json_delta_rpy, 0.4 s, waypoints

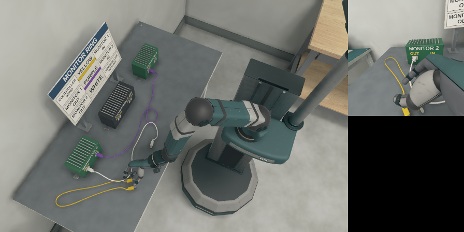R 471 -406 109, 76 -5 -64, -7 -100 0, 16, tips 16 25 124, 15 68 126, 7 44 74. Base. Camera 723 -119 1454, -43 -16 -89, -42 91 3

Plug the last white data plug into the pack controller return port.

{"arm": {"position": {"x": -0.7, "y": 0.1, "z": 0.5}, "rotation": {"roll": -0.1, "pitch": 0.0, "yaw": -0.1}, "grip": 0.17, "thumb": {"thumb_x": -0.1, "thumb_y": 0.1, "thumb_z": 0.0}, "index": {"index_x": -0.1, "index_y": -0.3, "index_z": 0.0}, "middle": {"middle_x": 0.0, "middle_y": 0.1, "middle_z": -0.1}}, "base": {"forward": -116.3, "left": 0.3, "turn_left": -0.3}}
